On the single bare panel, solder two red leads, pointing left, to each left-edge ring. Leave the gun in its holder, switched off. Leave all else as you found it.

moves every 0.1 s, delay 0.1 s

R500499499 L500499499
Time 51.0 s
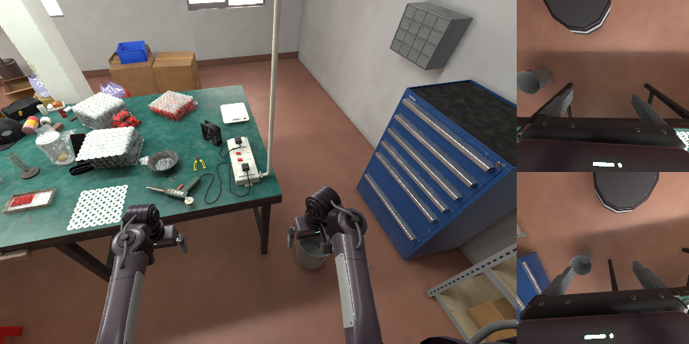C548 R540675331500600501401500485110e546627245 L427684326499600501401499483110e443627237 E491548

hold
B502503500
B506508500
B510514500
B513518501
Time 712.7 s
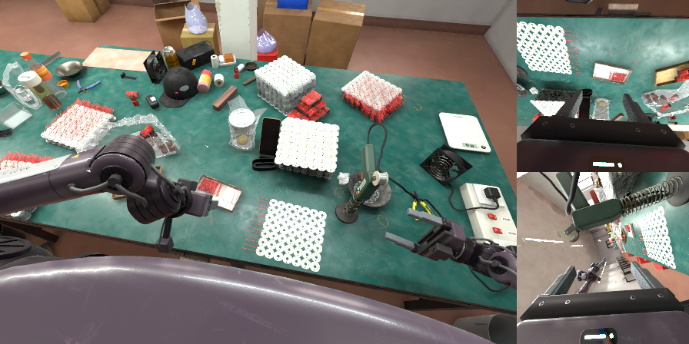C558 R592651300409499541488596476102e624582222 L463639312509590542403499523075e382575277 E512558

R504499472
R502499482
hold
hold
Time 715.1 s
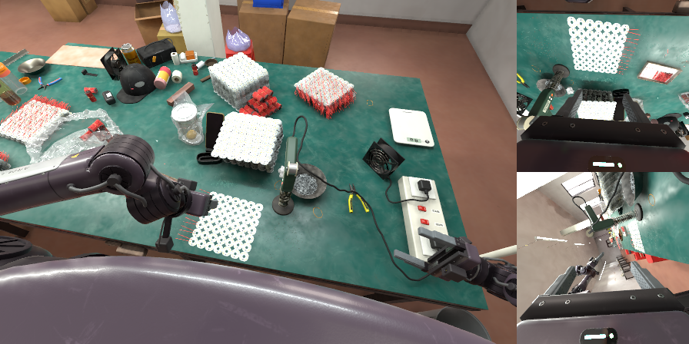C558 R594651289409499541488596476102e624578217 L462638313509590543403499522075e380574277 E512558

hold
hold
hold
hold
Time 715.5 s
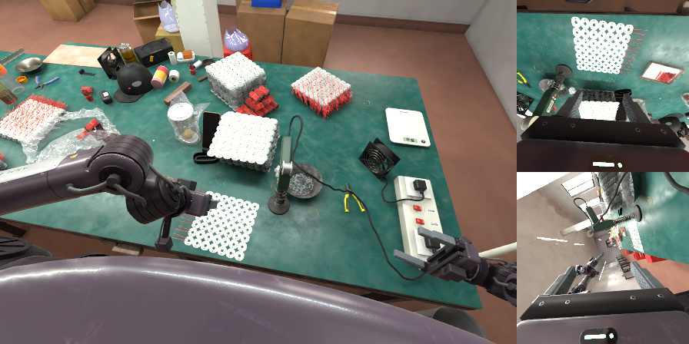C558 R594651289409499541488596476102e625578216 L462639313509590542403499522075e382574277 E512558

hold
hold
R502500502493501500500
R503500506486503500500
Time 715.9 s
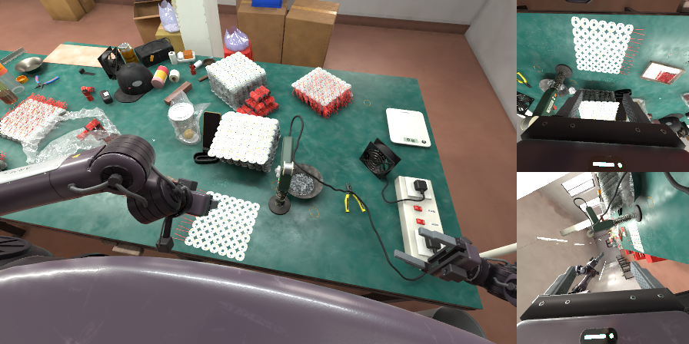C558 R595651289409500541488596474102e625578216 L463639313509590542403499523075e382575277 E512558

R504500507484504500500
R505501506484504501500
R507502507484504501500
R506503507484504500500
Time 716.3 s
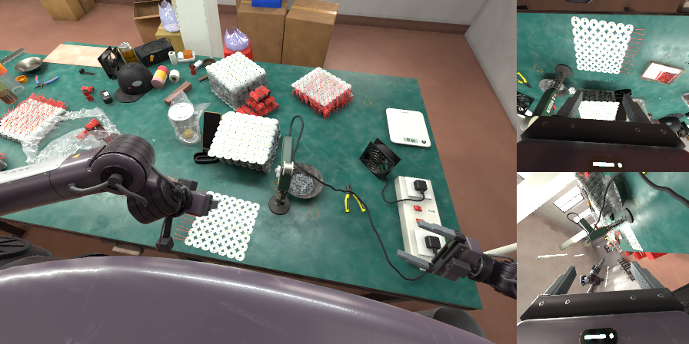C558 R597651292411508545485588455102e626576215 L463639313509590542403499523075e382575277 E512558

R506503507484505500500
R505502507484505500500
R505502506484505500500
R506502507484506500500
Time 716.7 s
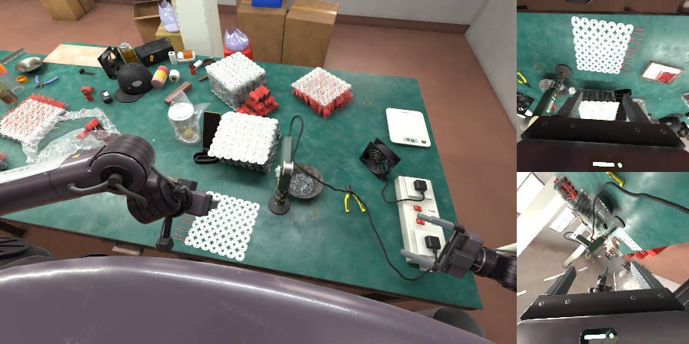C558 R600653296414519547481574435102e627574215 L463639313509590542403499523075e382575277 E512558

R505503506485506500500
R505503506485506500500
R507502506484506500500
R507501505484507500500
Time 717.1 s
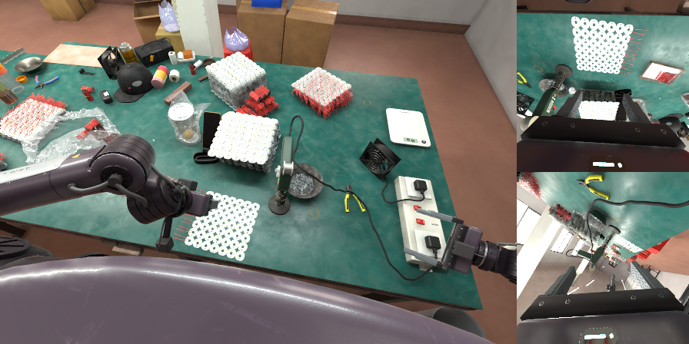C558 R603655299418531549474556421102e627572215 L463639313509590542403499523075e382575277 E512558

R507500505485507500500
R507500505486507500500
R507500506486507500500
R506501506485508500500
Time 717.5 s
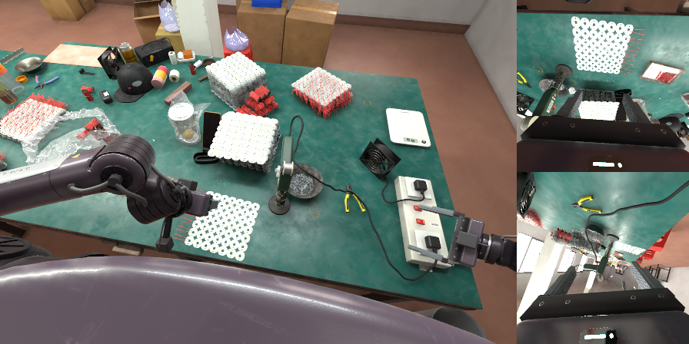C558 R607656303424543549463534413102e628570216 L463639313509590542403499523075e382575277 E512558

R506502506485508499500
R506502506486508499500
R506501506486509499500
R507501506486509499460
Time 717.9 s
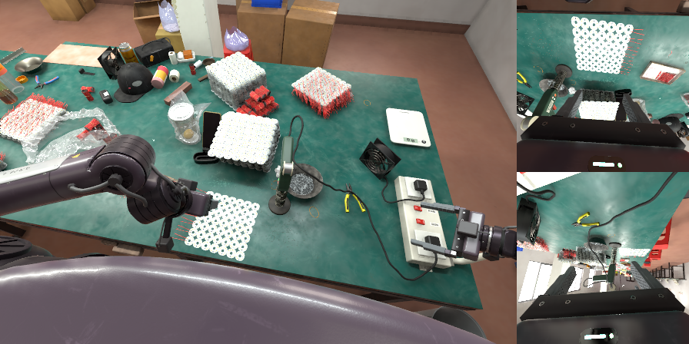C558 R610657306431555547452514413102e628570217 L463639313509590542403499523075e382575277 E512558

R507500506486509499460
R507501506486510498460
R507501506487510498500
R506502505488510498460
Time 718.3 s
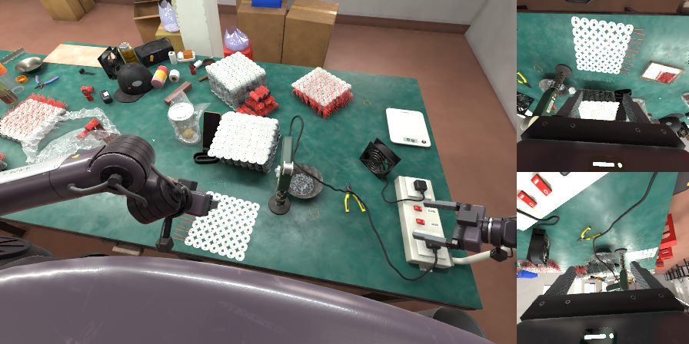C558 R614658309438565544441498419101e629570218 L463639312509590542403499523075e382575277 E512558

R507502505488511497460
R508502506487511497460
R507502506488511497460
R507502506488511497460
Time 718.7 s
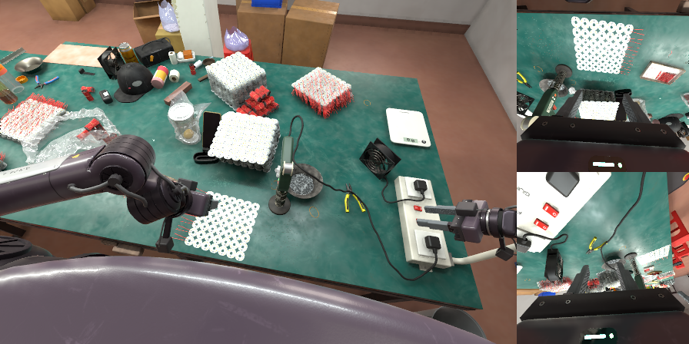C558 R618659312447575540428486432043e628571221 L463639312509590543403499523075e382575277 E512558

R508501506488512497472
R507500506489512496500
R508500506490512495500
R508501506490513495500
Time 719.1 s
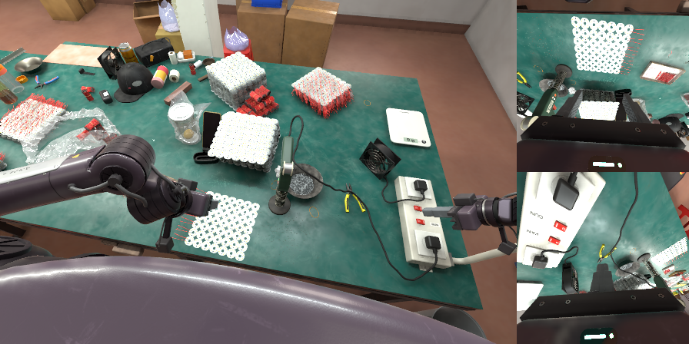C558 R622660315458584534417479449000e628574225 L463639312509590542403499523075e382575277 E512558

R508501506490513495500
R507501506491513495500
R508501506492513495500
R508501506492513494500
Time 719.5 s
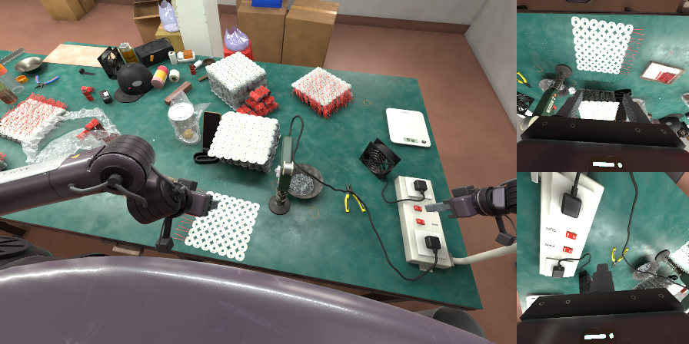C558 R626661318471591528407479471000e627576230 L463639312509590542403499523075e382575277 E512558

R508501505492514493500
R508501505493514493500
R509500506494514493500
R509500507495514493500
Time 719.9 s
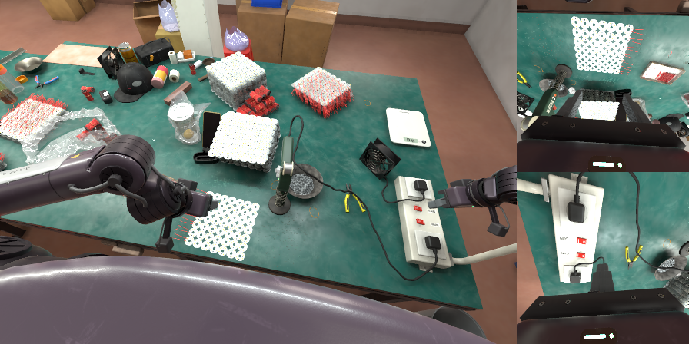C558 R630662321485596522401486493000e625578236 L463639312509590542403499523075e382575277 E512558

R508500506495514492500
R508502505496513492500
R504512502498507495500
R500522499499502498500
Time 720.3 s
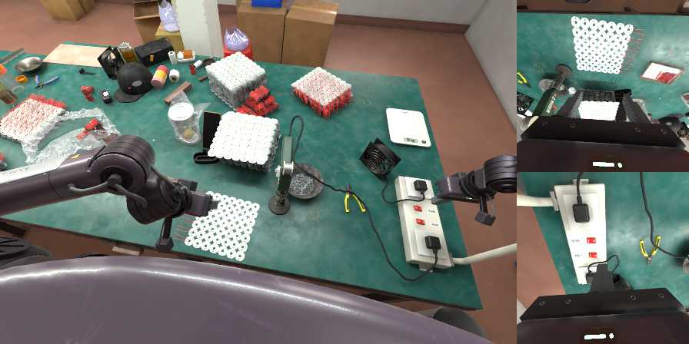C558 R635663324500599516401498515000e623579241 L463639312509590542403499523075e382575277 E512558

R499527499
R500524500
R500514499
hold
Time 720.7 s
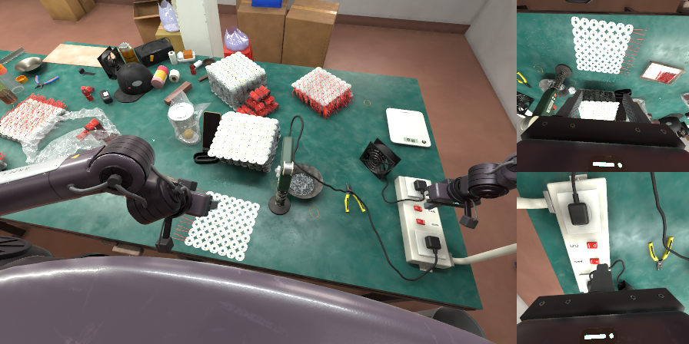C558 R635674325502599515401499517000e620583244 L463639312509590542403499523075e382575277 E512558

hold
hold
hold
hold
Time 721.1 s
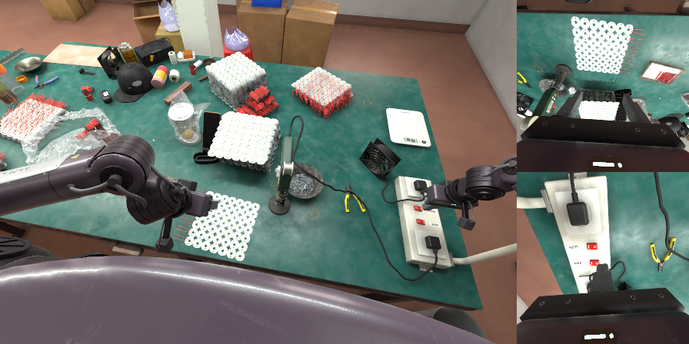C558 R635675324502599515401499517000e620584244 L463639312509590542403499523075e382575277 E512558

hold
R501513495
R502527490
R501532488
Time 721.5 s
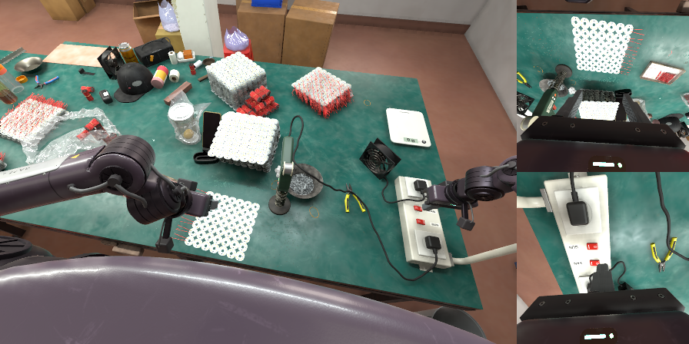C558 R636677324502599515401499517000e620585244 L463639312509590542403499523075e382575277 E512558

R501530489
R500523493
R500514497
R499508500
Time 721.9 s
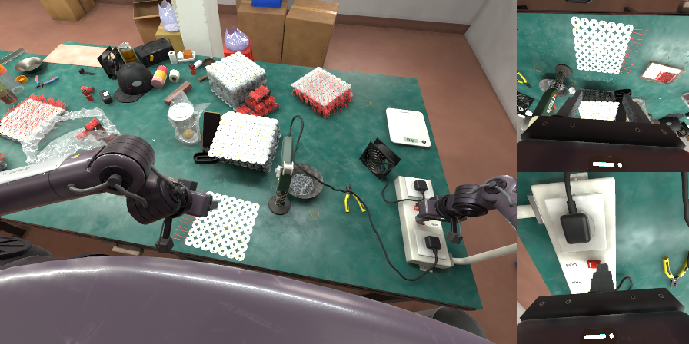C558 R636691320502599515401499517000e617589244 L463639312509590542403499523075e382575277 E512558

R499505500
R500505500
R499505499
hold
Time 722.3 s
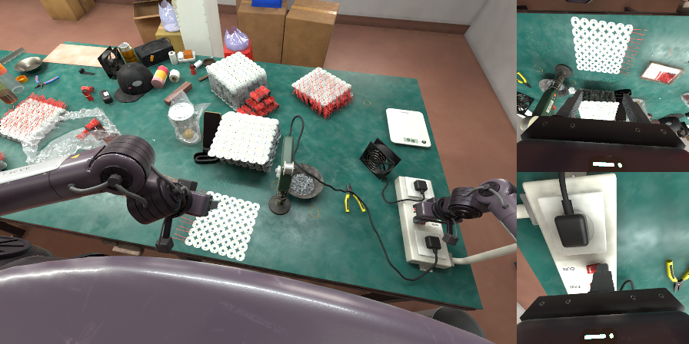C558 R637693320502599515401500517000e616590246 L463639312509590543403499523075e383575277 E512558

R499503499
R500495499
R500485498
R498473492
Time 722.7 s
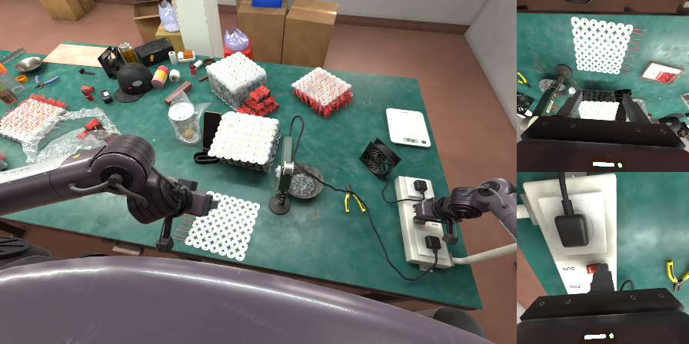C558 R636693320502599515401500517000e616590245 L463639312509590542403499523075e382575277 E512558

R496466484
R495465481
R495469483
R496482491
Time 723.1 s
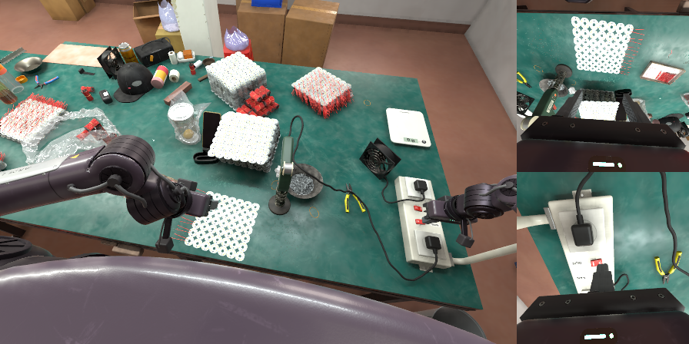C558 R635680315502599515401500517000e623584235 L463639312509590543403499523075e382575277 E512558

R498494498
hold
hold
hold
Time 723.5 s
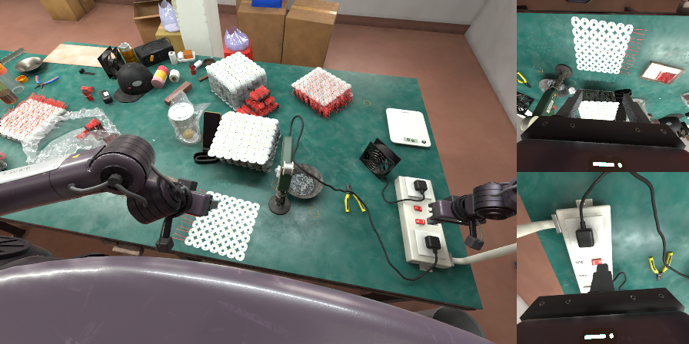C558 R634675313502599515401499517000e624581232 L463639312509590542403499523075e382575277 E512558

hold
hold
R500499499
hold
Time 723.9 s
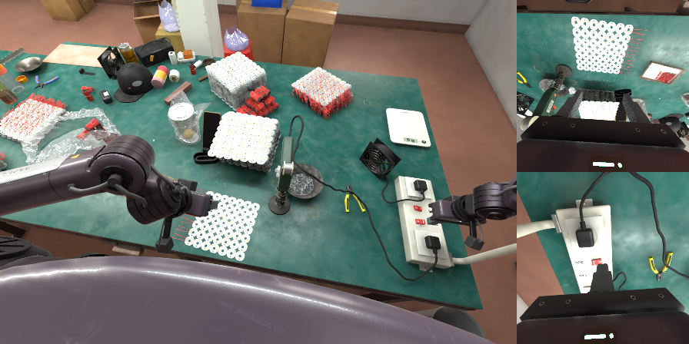C558 R634675313502599515401499517000e624581233 L463639312509590543403499523075e382575277 E512558

hold
hold
R500499499
R500499499500500500540
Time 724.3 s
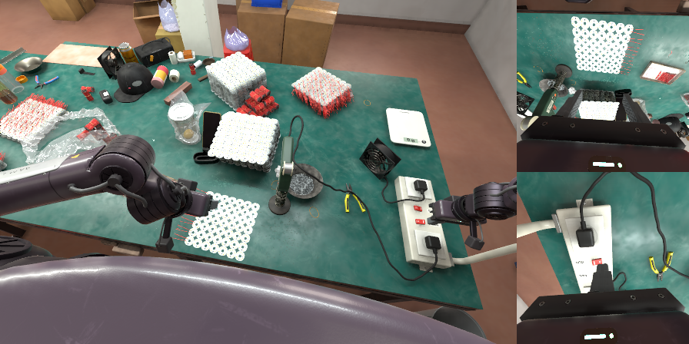C558 R635675313502599515401499517000e624581232 L463639312509590542403499523075e382575277 E512558

R499491495500500500540
R499479491500500500540e507486491
R499472488500500500540
R497472487500500500540
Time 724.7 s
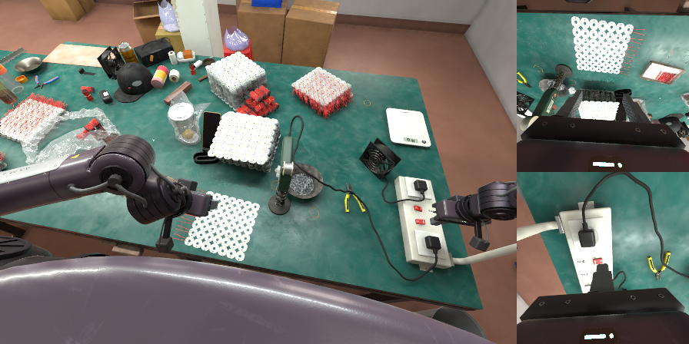C558 R635671311502599515401499517004e626578230 L463639312509590542403499523075e382575276 E512558

R487478482500500500540
R474484474500500500540
R466487469500500500540
R464487468500500500540
